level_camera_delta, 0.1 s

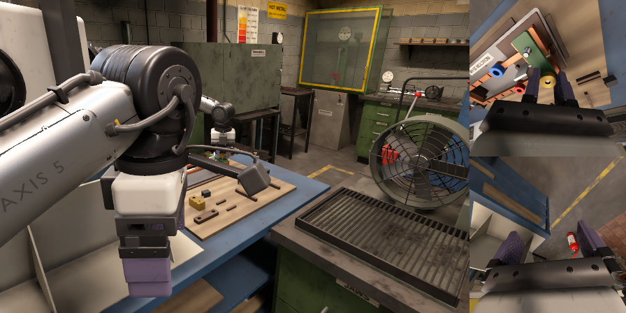R -76 211 256, 0 100 0, 5 0 -100, 94. L -38 421 1093, 0 100 1, 100 0 5, 27. Base. Camera 510, 1 37 93, 100 -3 0

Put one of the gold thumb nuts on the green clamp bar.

R500500499 L499503498499555500473 B500500500
